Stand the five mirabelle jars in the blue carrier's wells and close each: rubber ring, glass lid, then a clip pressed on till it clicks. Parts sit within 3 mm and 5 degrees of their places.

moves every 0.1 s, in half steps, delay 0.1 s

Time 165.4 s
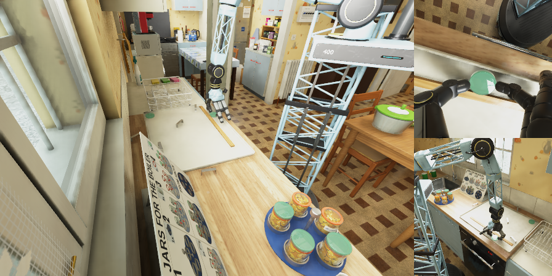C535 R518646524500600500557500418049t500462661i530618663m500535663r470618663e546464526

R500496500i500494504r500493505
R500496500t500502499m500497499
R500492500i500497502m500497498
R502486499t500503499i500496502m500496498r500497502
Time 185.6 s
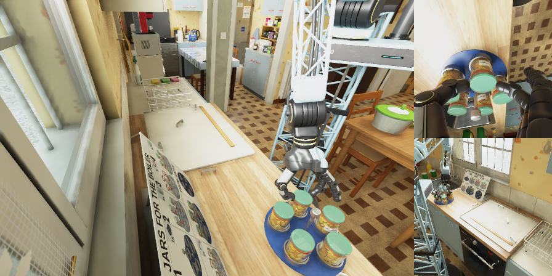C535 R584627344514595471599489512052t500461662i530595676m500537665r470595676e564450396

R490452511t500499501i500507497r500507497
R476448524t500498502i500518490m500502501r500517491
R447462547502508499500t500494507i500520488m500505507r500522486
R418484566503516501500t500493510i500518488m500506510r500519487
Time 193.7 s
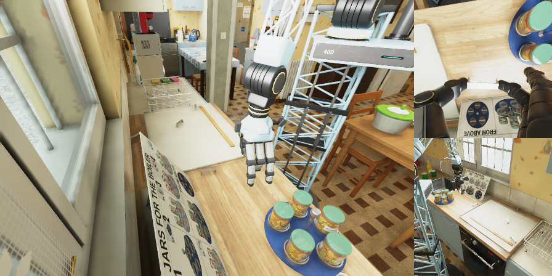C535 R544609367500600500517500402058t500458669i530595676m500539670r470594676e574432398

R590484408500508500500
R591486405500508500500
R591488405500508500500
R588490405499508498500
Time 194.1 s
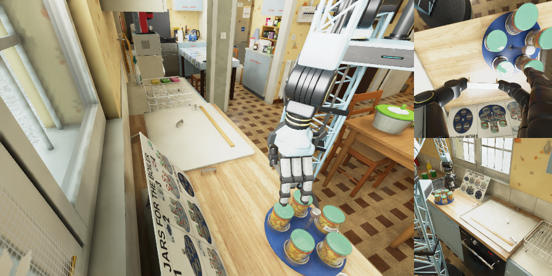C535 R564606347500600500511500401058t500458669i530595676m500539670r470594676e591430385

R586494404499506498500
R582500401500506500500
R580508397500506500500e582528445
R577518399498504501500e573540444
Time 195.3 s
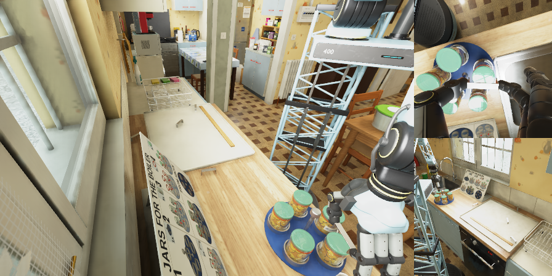C535 R592619308500600500504500400058t500458669i530595676m500539670r470594676e619449360

hold
hold
R502510499
R501520497
R501528497
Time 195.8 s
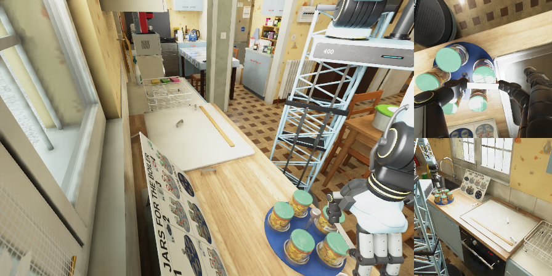C535 R592620308500600500504500400058t500458669i530595676m500539670r470594676e618449359

R500528500
R501526502
R501522502
R500522500
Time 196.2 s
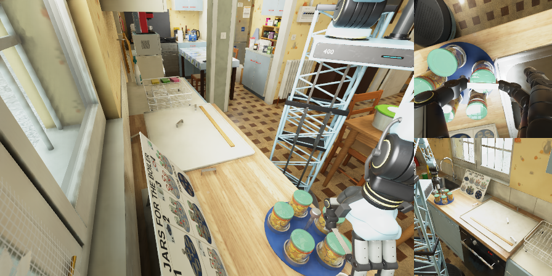C535 R593626307500600500504500400058t500458669i530595676m500539670r470594676e617454358

R499518498
R498508501
R498500501
R498496501
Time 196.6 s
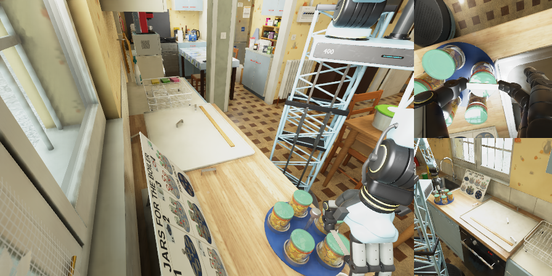C535 R593628307500600500504500400058t500458668i530595676m500539669r470594676e617456357

R498490501
R500486500
R500486500
R500490500
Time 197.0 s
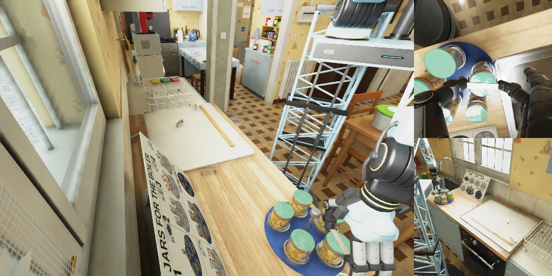C535 R592627307500600500504500400058t500458669i530595676m500539669r470594676e617455357

hold
hold
R501496502
hold
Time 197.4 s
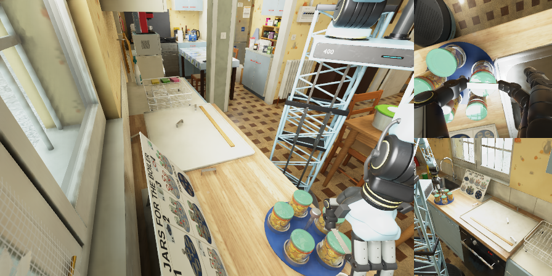C535 R592626307500600500504500400058t500457669i530595676m500539669r470594676e617454358

hold
hold
R500508500
R503514501
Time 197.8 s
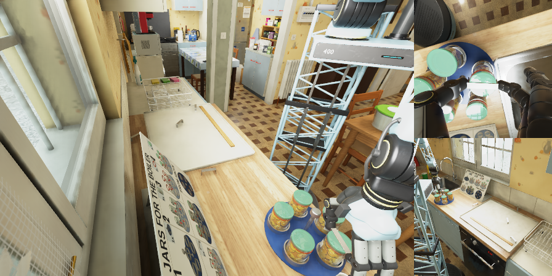C535 R593626307500600500504500400058t500457669i530595676m500539669r470594676e617454358

R503512501
R502504499500502500500t500509498m500488498
R500500500t500503499m500496499
Rt500500501m500500501
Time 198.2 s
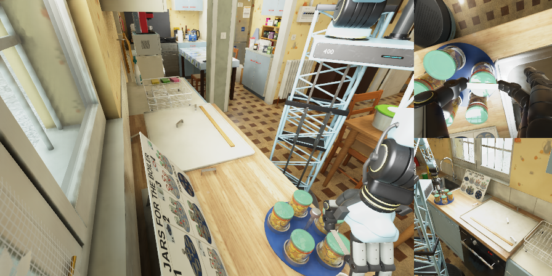C535 R593628308500600500503500400059t500457669i530595676m500539669r470594676e617456357

Rt500499502m500500502
Rt500499502m500501502
Rt500500503m500501503
Rt500497506m500502506
Rt500497506m500503506
Rt500498504i500505497r500506497
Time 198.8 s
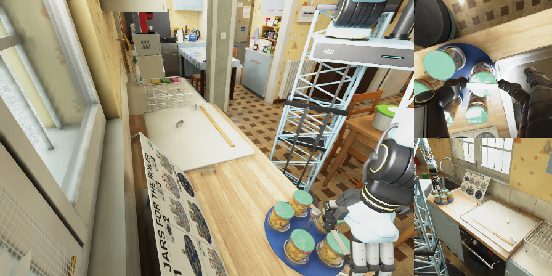C535 R593628308500600500503500400065t500454673i530595676m500542673r470594676e617456357

Rt500499501i500516491m500502502r500518491
Rt500500499i500520489m500501500r500520489
Ri500519488m500501500r500519488
Ri500514489r500513490
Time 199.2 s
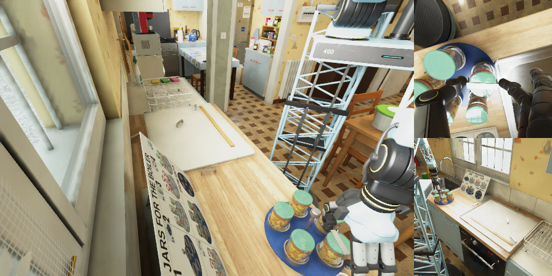C535 R593628307500600500503500400070t500452676i530609669m500545678r470609669e617456357

Ri500506495r500510492
Ri500509492
R500498500r500503497
R500484500i500505496m500501500r500501499
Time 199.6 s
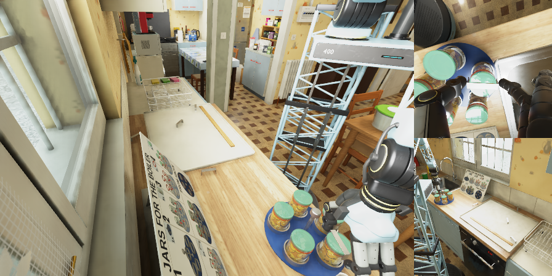C535 R593628308500600500503500400070t500452675i530619662m500545677r470624658e617456357

R500466500i500505496r500501499
R501442502i500503497r500504496
R500428513t500498501i500501499m500502501r500503497
R490422544t500497501i500501499m500503501r500503497
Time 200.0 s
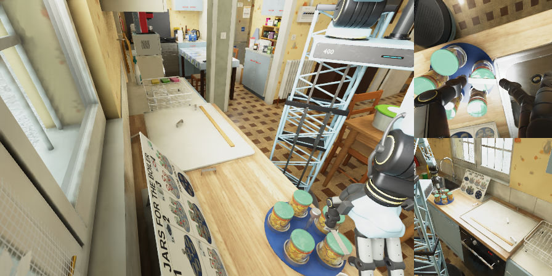C535 R593621308500600500503500400071t500452675i530624658m500546677r470622659e618450359

R477430579502502499500i500503497r500504497
R463450603502506499500t500499500i500503497m500501500
R453472614502506499500r500502498
R447488615502506499500
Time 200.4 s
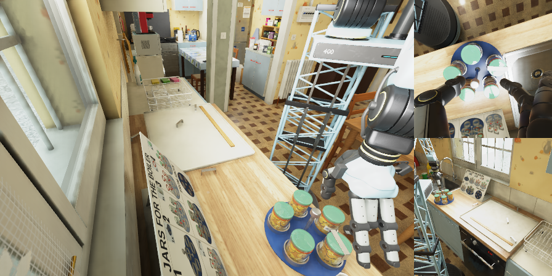C535 R589606322500600499501499400076t500450676i530623659m500548678r470624657e615434369

R444494614502508499500
R442498614502508499500
R442502614502508499500
R441506611500508500500
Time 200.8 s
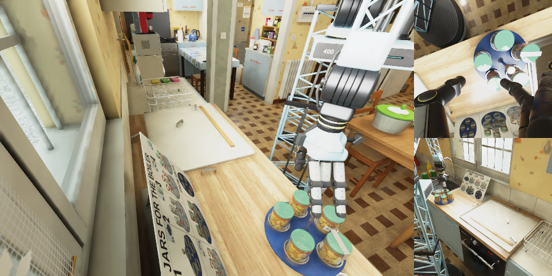C535 R577605347500600500496500400076t500450676i530623659m500548678r470625657e602427380

R439508612500508500500
R436508611502508499500
R435508609502508499500
R436510606500510500500
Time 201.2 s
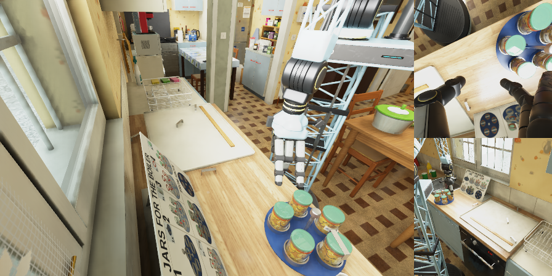C535 R565606371500600500491500400076t500450676i530623659m500548678r470625657e586425393

R437512608500510500500
R433512608503510501500
R432514606503510501500
R434516605500510500500
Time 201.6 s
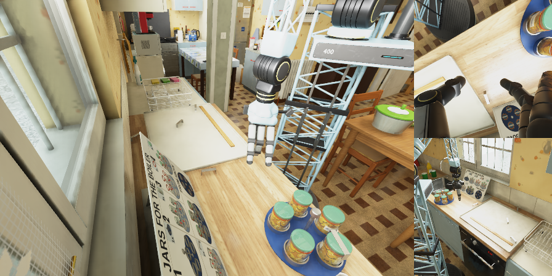C535 R551609394500600500484500401076t500450676i530623659m500548678r470625657e571426408

R432516606500510500500
R428514606500510500500
R428516601500510500500
R427518600500510500500
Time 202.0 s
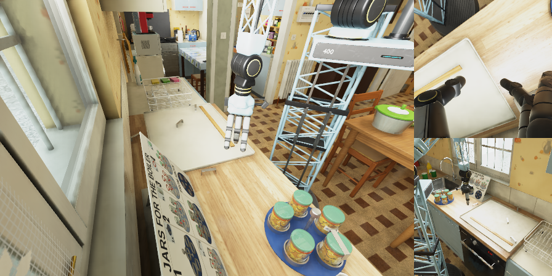C535 R536612417500600500477500403076t500450676i530623659m500548678r470625657e558429427

R427518600500510500500
R425518600501508502500e463524577
R424520599501508502500e467528572
R423520595500508500500
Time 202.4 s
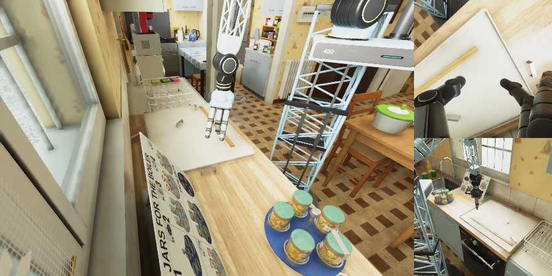C535 R520616439500600500470500405076t500450676i530623659m500548678r470625657e548434446

R419520597500510500500
R419522597501508502500
R416522591501508502500
R415522588501506502500
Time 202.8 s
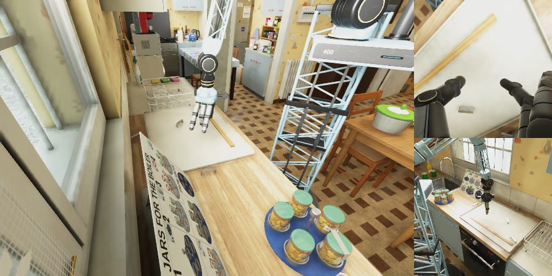C535 R504621460501600500464500407076t500450676i530623659m500548678r470625657e541441463

R412524587501506502500
R409526584501506502500
R405528576501506502500
R409528561
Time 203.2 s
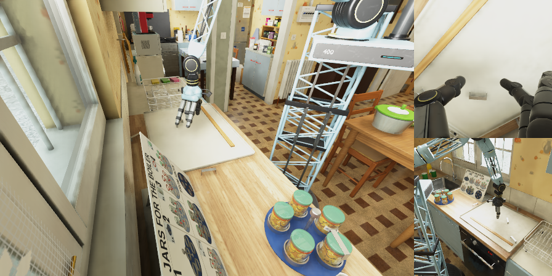C535 R485626479501600500460501408076t500450676i530623659m500548678r470625657e536452478

R420528546
R439524526499500503500
R460520509
R480512500
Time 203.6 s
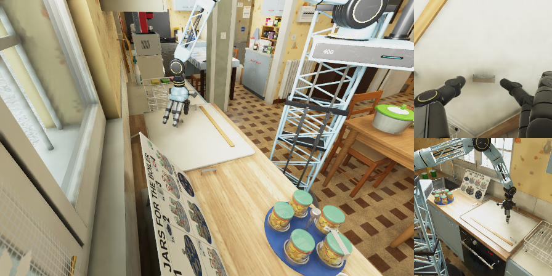C535 R468632490501600500458500409076t500450676i530623659m500548678r470625657e533466485

R492506497
hold
hold
hold
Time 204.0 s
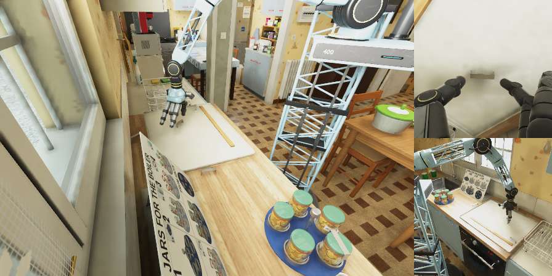C535 R465634490500600500458500409076t500450676i530623659m500548678r470625657e532469485

R502516499
R502532499500498500500
R502538499
R498532501
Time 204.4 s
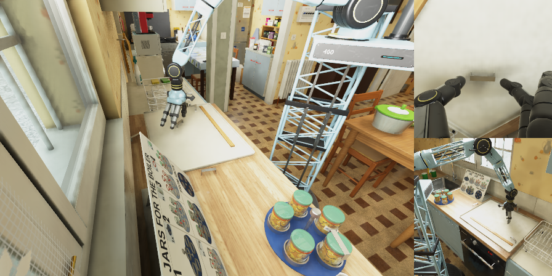C535 R466637490500600500459500409076t500450676i530623659m500548678r470625657e531472486

R500526500
R502518499
R500510500
hold
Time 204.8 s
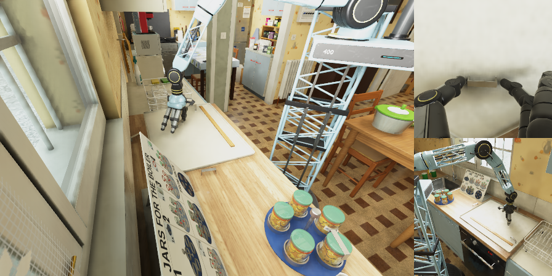C535 R465643490500600500459500409076t500450676i530623659m500548678r470625657e530477486

R500500500
Rt500502500i500502498m500498500
Rt500505495m500495495
Rt500509490m500491490
Rm500495493
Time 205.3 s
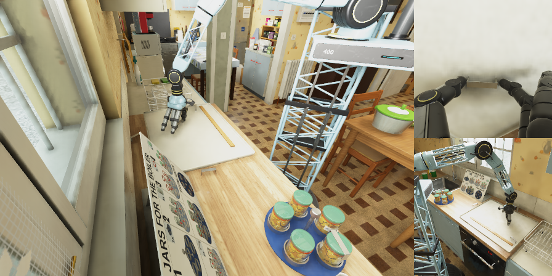C535 R465643490500600500459500409068t500453674i530622660m500544675r470625657e530477486

Rt500504492m500496492
Rt500502500m500497501r500499501
Rt500504502i500499500m500489500r500494505
Rt500509502i500496503m500483499r500493506
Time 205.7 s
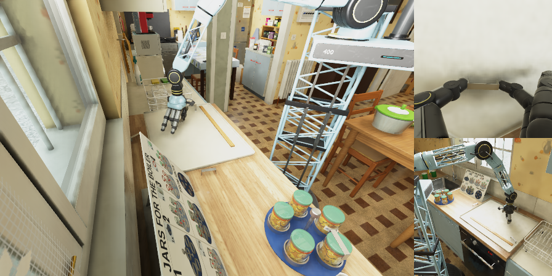C535 R465643490500600500459500409061t500457667i530621660m500541669r470624657e530477486

R500498500t500510500i500493506m500482496r500493506
R502490499t500512497i500494504m500483495r500492506
R502480499i500496503m500484494r500492506
R500468500t500513496i500496503r500492506
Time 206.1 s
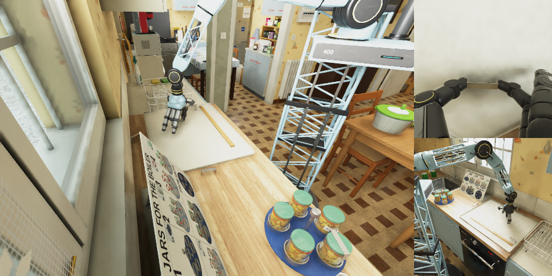C535 R465642490500600500459500409058t500457669i530612668m500538670r470615665e530477486

R500462500t500512496i500494504r500492505
R500474500i500497502r500492505
hold
R500500500i500499500r500494504
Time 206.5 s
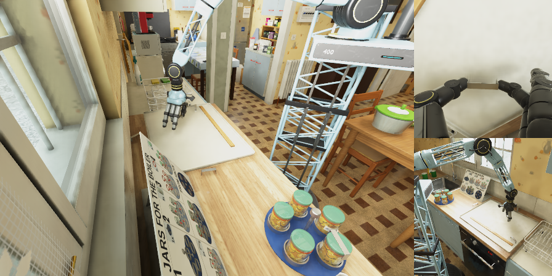C535 R465636490500600500459500409058t500458669i530607671m500539669r470605671e531471486

hold
R503496497i500498501r500497502
R512482483i500495503r500500499
R523470463
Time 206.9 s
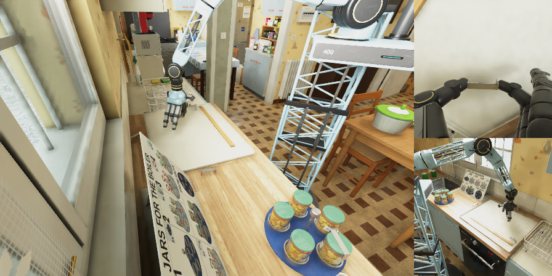C535 R466636490500600500459500409058t500458668i530605671m500540669r470601674e531471485

R543466432m500482495r500500499
R563468407r500496502
R572472392501502497500r500494503
R573478390501504497500
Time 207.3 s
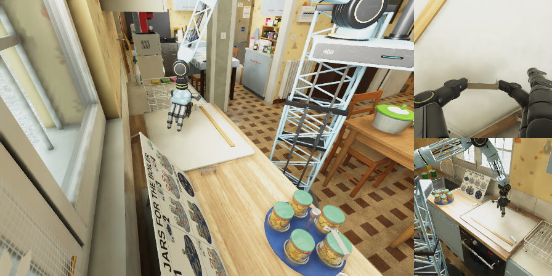C535 R476629474499600500459500409058t500458668i530601674m500539669r470599674e534460477

R571482391
R570482393500504500500
R572482392e525464407
R573484390499504498500
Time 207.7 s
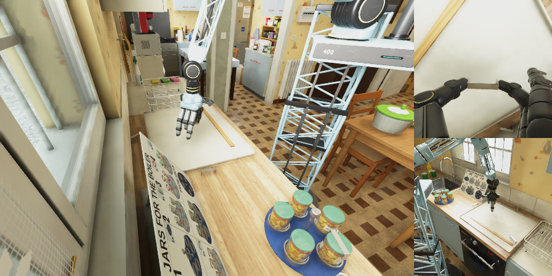C535 R490625450499600500456500410058t500458668i530601674m500539669r470595676e538450458

R571484391
R570486393501504497500
R572486392500504500500
R571486391500504500500
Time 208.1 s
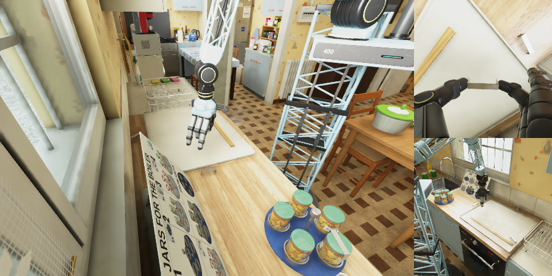C535 R505622426500600500454500411058t500458668i530601674m500539669r470595676e544444438

R571488391499504498500
R571488391499504498500
R571488391500506500500
R571490391
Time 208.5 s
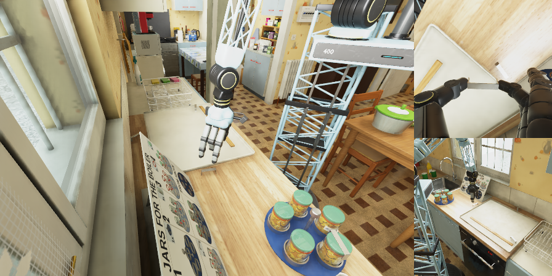C535 R520619402500600500451500413058t500458668i530601674m500539669r470595676e554440419

R572492392500504500500
R571490391500504500500
R571490391500504500500
R571492391499504498500
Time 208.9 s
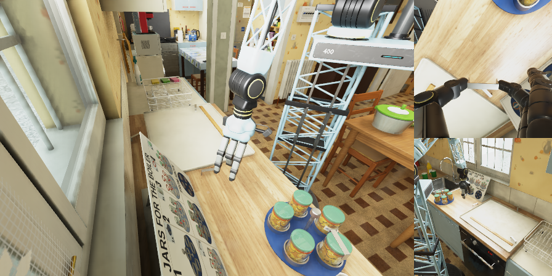C535 R535617378500600500448500415058t500458668i530601674m500539669r470595676e567438400

R571494391
R569494391500502500500
R571496391500502500500e587510425
R571500391500502500500e586514432
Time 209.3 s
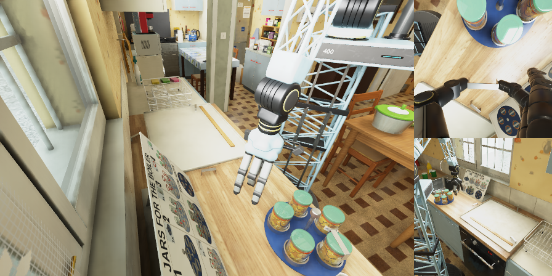C535 R550616355500600500446500416058t500458668i530601674m500539669r470595676e582439385

R563504403500502500500e573518442
R553508419e559520455
R537512441e536520468
R524518465498500501500e519522478
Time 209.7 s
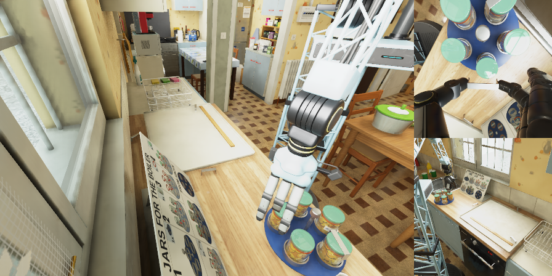C535 R563617335501600501445501417058t500458668i530601674m500539669r470595676e598443371

R510514482e504514489
R503508497e497506499
Re496502502
hold
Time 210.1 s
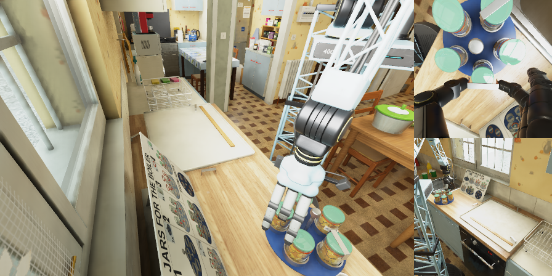C535 R565620332500600500445500417058t500458668i530601674m500539669r470595676e601446368

hold
hold
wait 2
R498510501
R498520501
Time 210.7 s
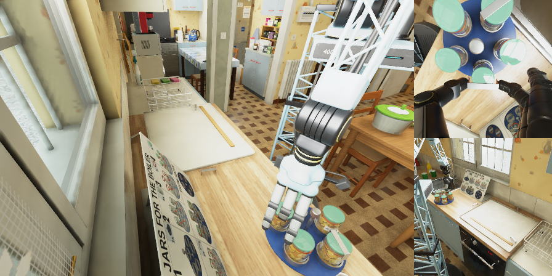C535 R565619332500600500445500417058t500458668i530601674m500539669r470595676e601446368

R498526501
R498526501
R500524500
R500524500
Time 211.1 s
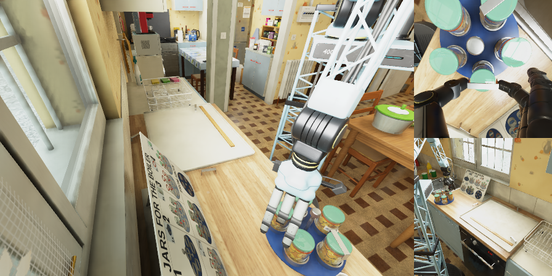C535 R564624332500600500445500417058t500458668i530601674m500539669r470595676e599450367

R500522500
R500518500
R500506500
R501498502
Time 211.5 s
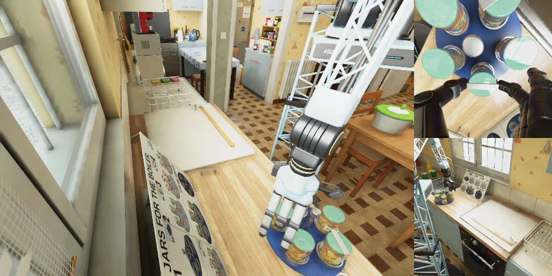C535 R564628332500600500445500417058t500458668i530601674m500539668r470595676e598453366

R501494502
R501490502
R500486500
R500486500
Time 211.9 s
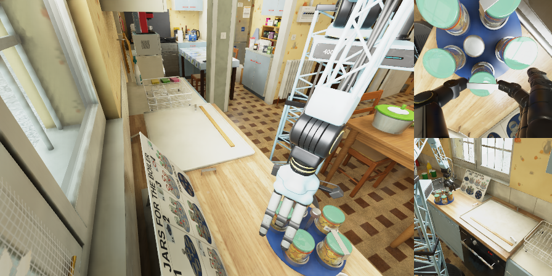C535 R564628332500600500445500417058t500457668i530601674m500539669r470595676e598452366

R500490500
R500494500
hold
hold
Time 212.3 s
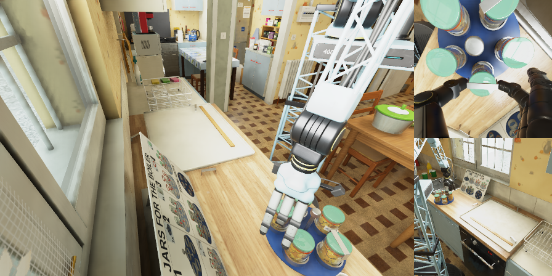C535 R564626332500600500445500417058t500457668i530601674m500539669r470595676e599451367

hold
R500506500
R500514500
R500512500m500484496r500499500
Rt500509498m500488497
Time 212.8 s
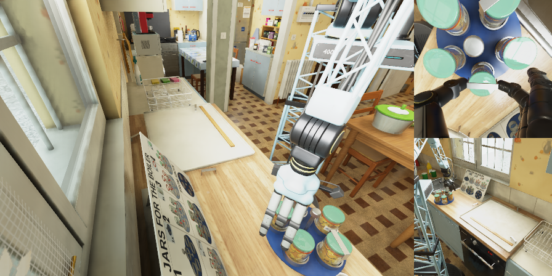C535 R564628332500600500445500417058t500457668i530601674m500538669r470595676e598452366

R500500500t500503499m500496499r500501500
R500500500t500500501m500500501r500501500
Rt500499502m500500502
Rt500499502m500501502
Rt500500502m500501503
Rt500498505m500503506
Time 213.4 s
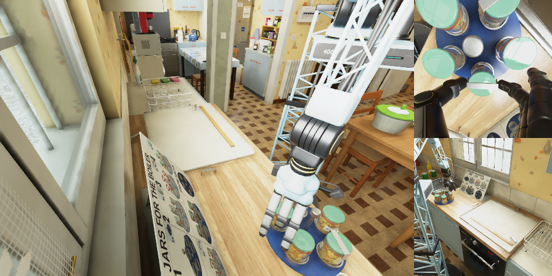C535 R564628331500600500445500417063t500455670i530601674m500541671r470596676e598453366

Rt500497507m500503507
Rt500497505i500502499m500502504r500502499
Rt500499502i500512492m500501502r500515492
Rt500500499i500517488m500501500r500517490
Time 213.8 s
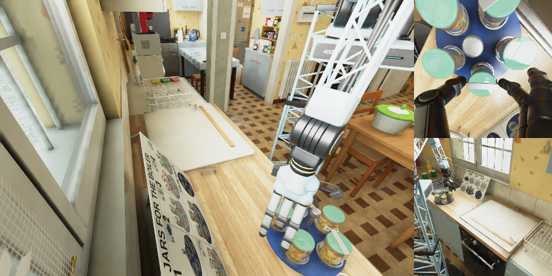C535 R564628331500600500445500417070t500451676i530602674m500544677r470597676e598453366

Ri500517488r500516490
Ri500513490m500501500r500514490
Rr500512490
Ri500503497r500509493
